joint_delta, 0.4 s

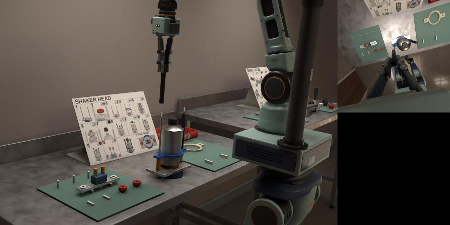R joints 5 13 14 92 -3 76 11, 484 61 441, 0 1 -100, -1 -100 -1, 17. Torso joints 442. Base. Camera -506 1276 619, 60 -77 -22, -78 -63 7

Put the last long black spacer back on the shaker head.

R501500498512498490499492 B500500500
